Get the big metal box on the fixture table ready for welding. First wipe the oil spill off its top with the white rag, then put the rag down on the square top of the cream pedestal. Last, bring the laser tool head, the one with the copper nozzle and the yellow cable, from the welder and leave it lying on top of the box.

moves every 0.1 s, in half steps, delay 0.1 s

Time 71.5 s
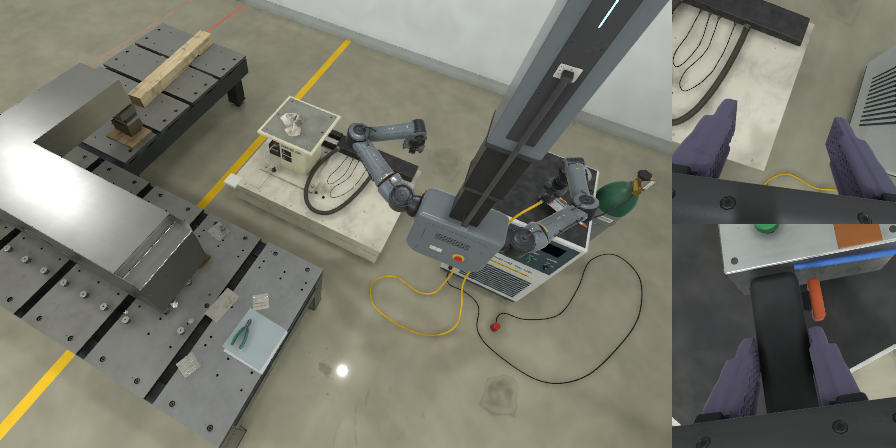C558 R806877539510599507563500422042e776794467 L625853595516584552596500471076e543787546

hold
hold
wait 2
R492488509498508501500
R481486517498518501500e488494521
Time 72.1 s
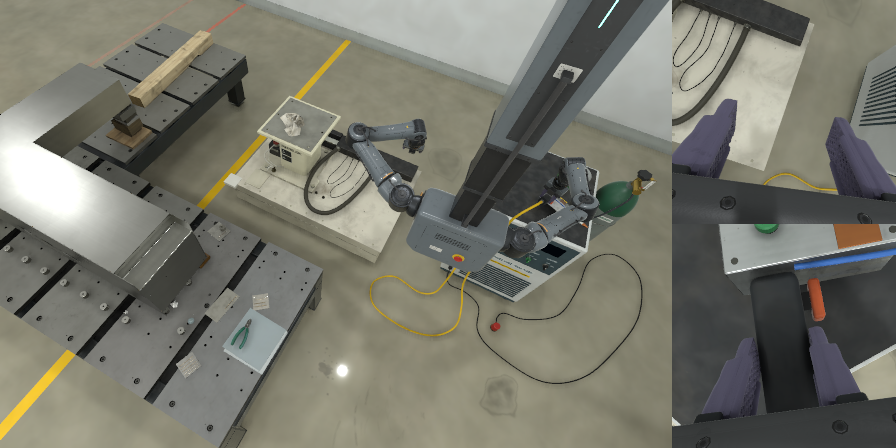C558 R806877539509599507563500422042e776794467 L625853595516584552596500471076e543787546

R472486522499522503500e484486527
R469484526499526503500e481484530
R469482527498530507500e476482534
R470478529499532509500e472482537
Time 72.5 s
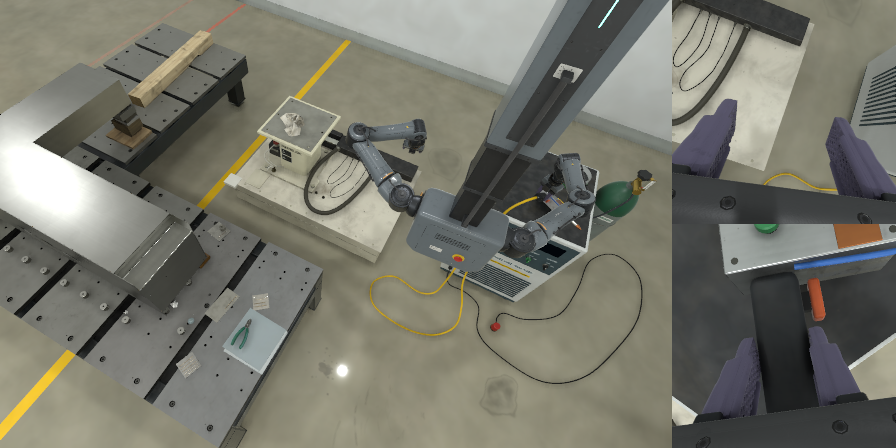C558 R800876544508600505549500413042e773792472 L625853595516584552596500471076e543787546

R475474525499532511500e474486534
R481472524501532515500e476490529
R487470519501532516500e482492521
R489468517504532518500e491492510
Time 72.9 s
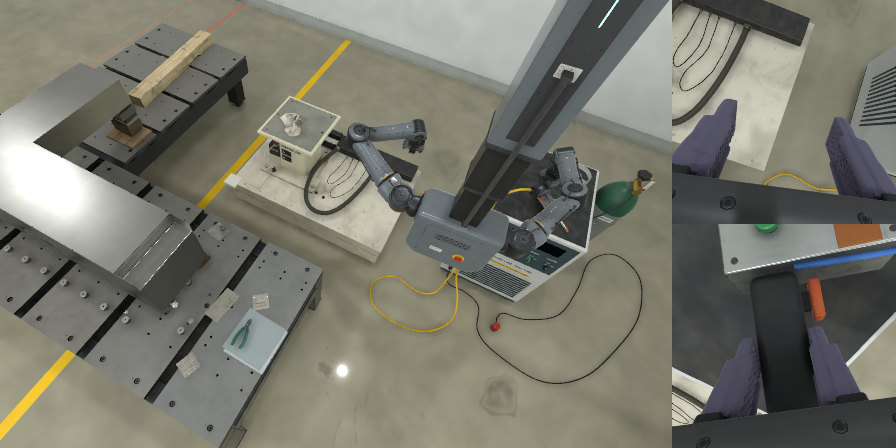C558 R794873549499600504526504403042e768790479 L625853595516584552596500471076e543787546

R495466510506530517500e502492495
R499464503508528518500e513490481
R503462497512526521500e525490462
R507460489514524523500e533492449
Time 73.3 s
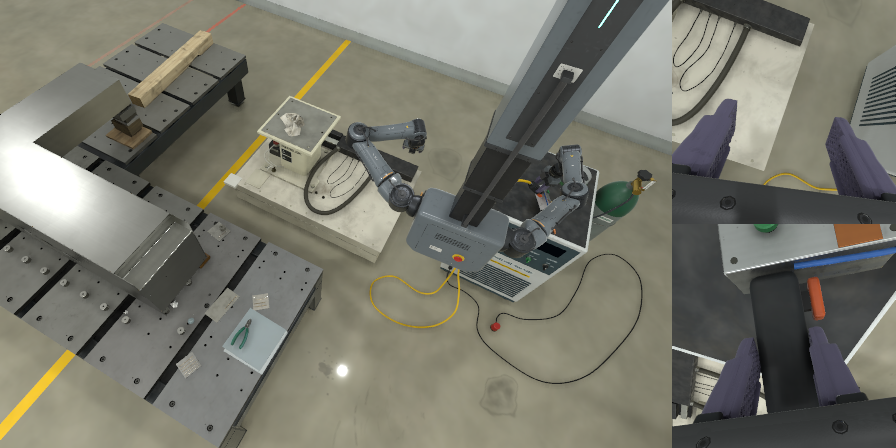C558 R792868551487599511503511401042e768789478 L625853595516584552596500471076e543787546

R511460483517522524500e540492431
R513462477519516523500e538494426
R514464474520510521500e534504427
R515464476517506518500e527508438
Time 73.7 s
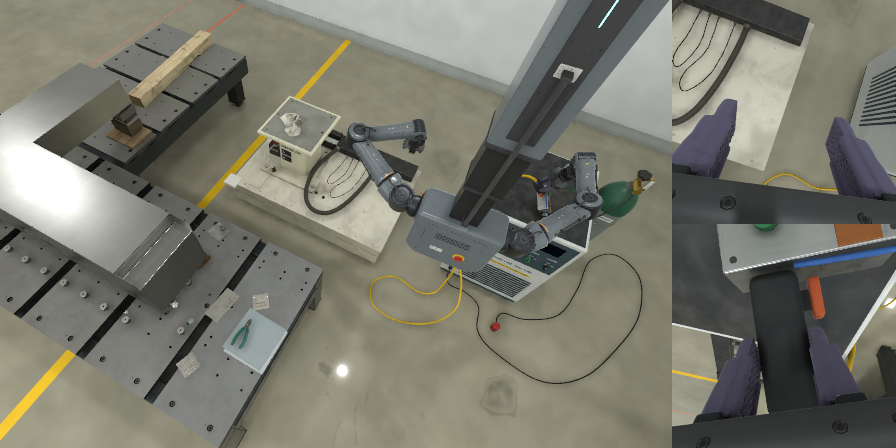C558 R794862547473593526486523404042e777788463 L625853595516584552596500471076e543787546

R513464483511504513500e514500461
R508460491508502510500e506492479
R504458499e500488494
R503462501e497484499
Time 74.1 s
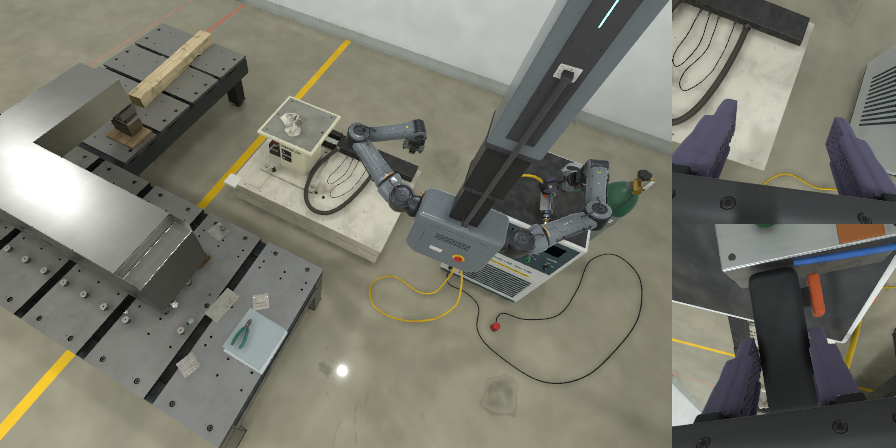C558 R796856543466587535482530406042e781789454 L625853595516584552596500471076e543787546

R503472503e498490501
Re499498503
hold
hold
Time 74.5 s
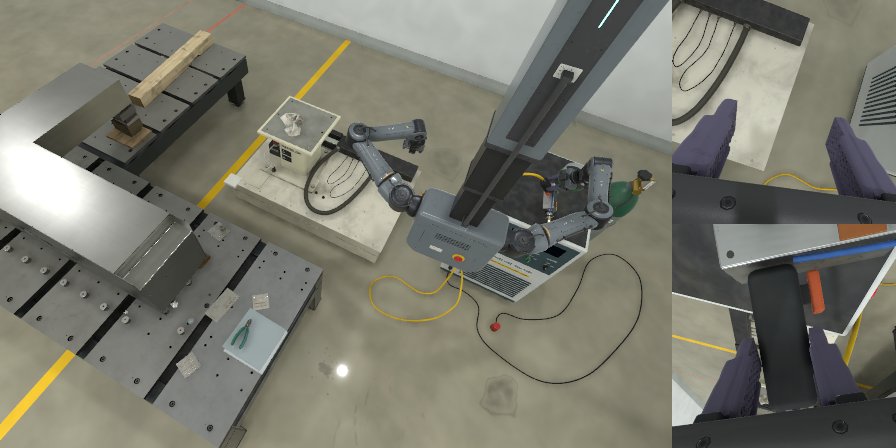C558 R796852543466587535482531407042e781787454 L625853595516584552596500471076e543787546

hold
hold
R503490501
R501490502
hold
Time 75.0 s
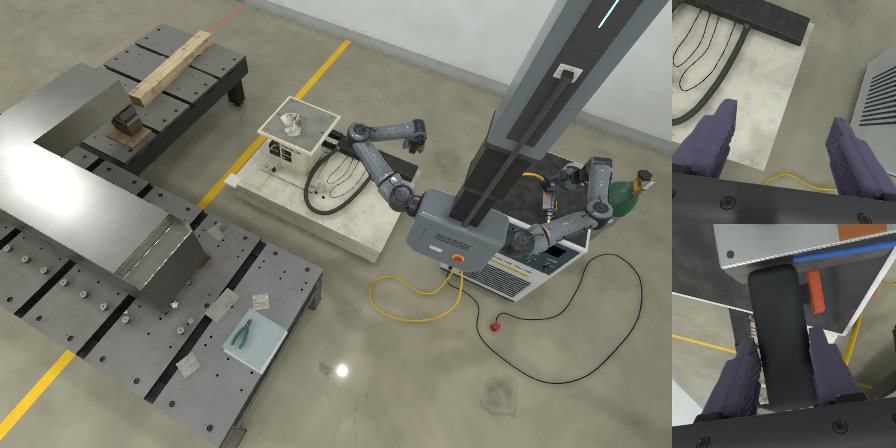C558 R796852543465587535482531407042e781787454 L625853595516584552596500471076e543787546

hold
hold
R504488501e500496500 L503496501
R504478501e499480498 L503486501e500484500
R503462501e499466498 L503472503e500470500
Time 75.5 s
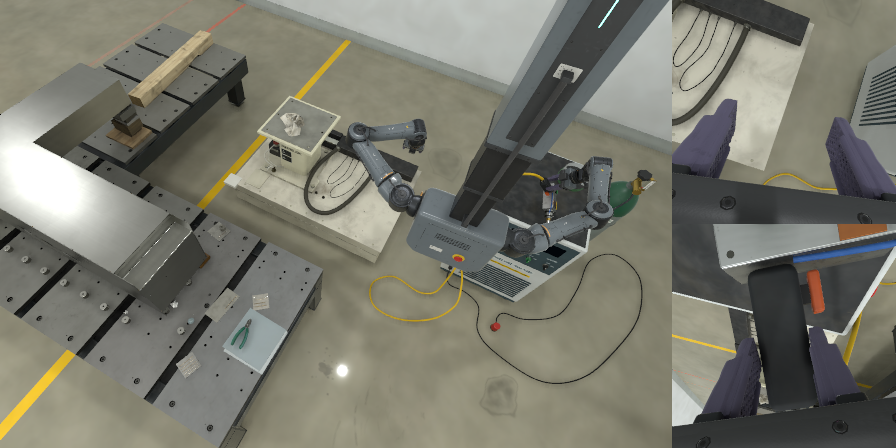C558 R795851543465587535482531407042e781787454 L625852595516584552596500471076e543786546

R503448503e499456498 L503460503e500460500
R505440502e498452501 L503450503e500454500
R504436501e498450501 L503446501e499452498
R503442501e498454501 L503452501e500456500
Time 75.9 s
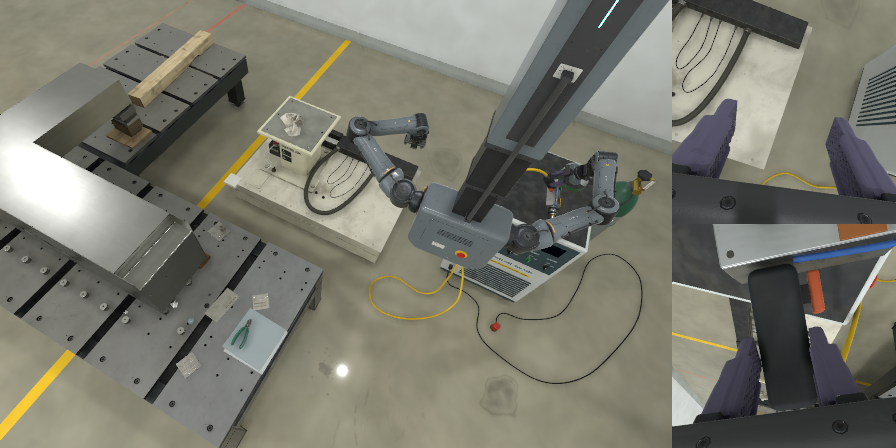C558 R796842543466587535482531407042e781778454 L625842595516584552596500471076e543778546

R503446501e500456500 L503456501e500460500
R503450501e500458500 L501458502e500460500
R503452501e500458500 L501460502e500460500
R503452501e499458498 L503460501e500458500
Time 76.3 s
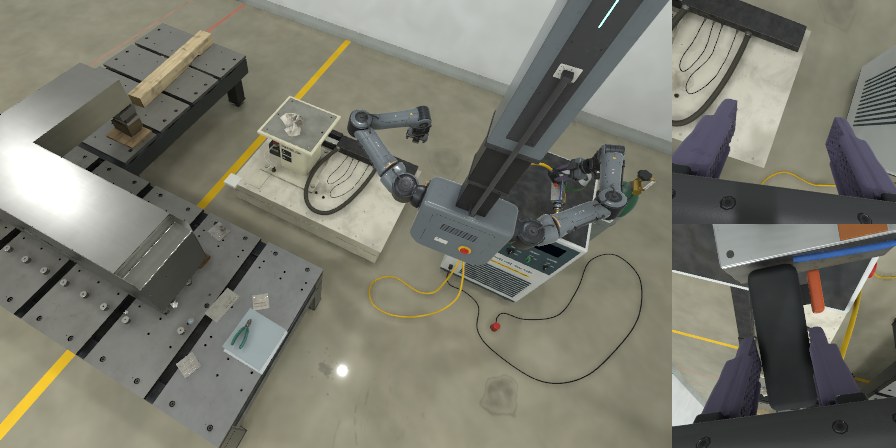C558 R796832543466587535482531407042e780769454 L625833595516584552596500471076e543769546

R503450501e499458498 L503460501e500460500
R503450501501502504500e500458500 L503460501e500462500
R503450501e500458500 L503462503e500460500
R504458499e500462500 L503468503e500462500
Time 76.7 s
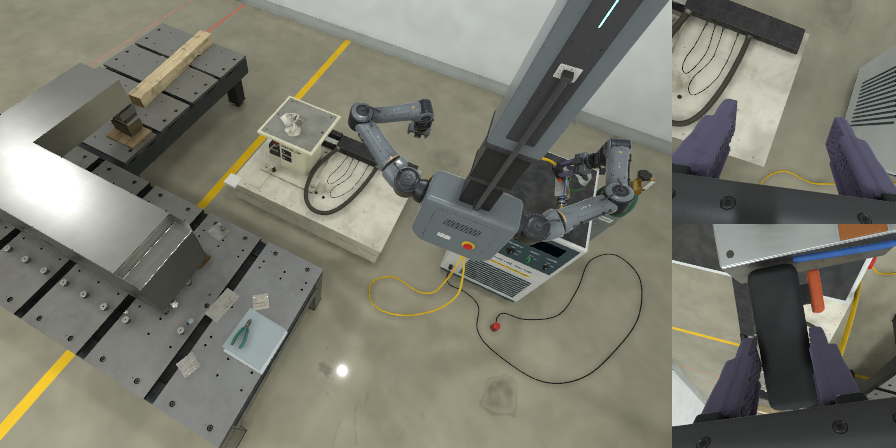C558 R795823543465587536482531407042e780759454 L625824595516584552596500471076e543760546

R504470499499502504500e502470499 L503478501e501472502
hold
R503490501501502504500
hold
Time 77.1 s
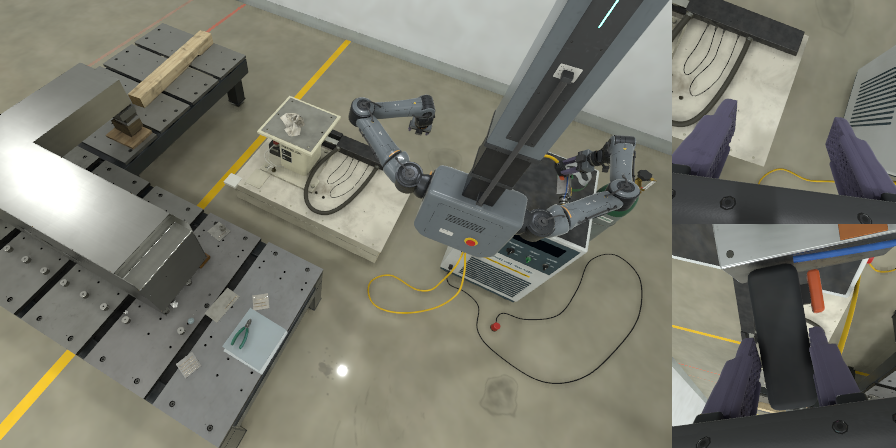C558 R796820543465587535481531407042e781754454 L625821595516584552596500471076e543753546

R503486501
R503486501
hold
B500501501
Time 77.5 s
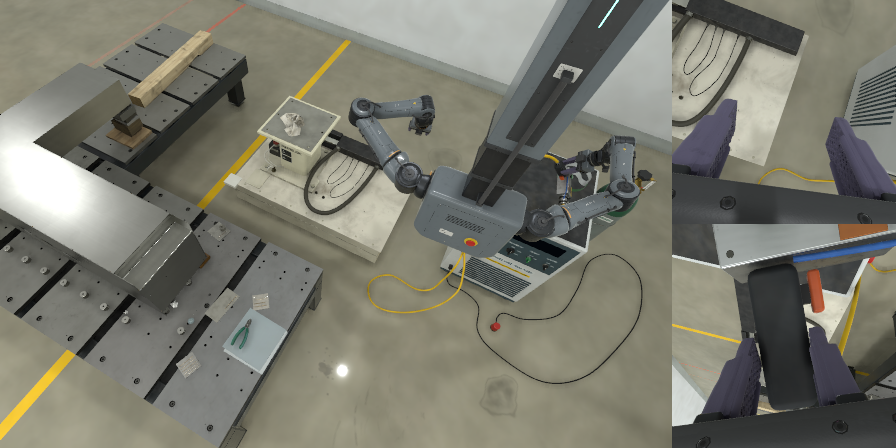C558 R796819543465586536481531407042e781754454 L625820595516584552596500471076e543754546

B500503505
B499506512
B499509520
B498512527
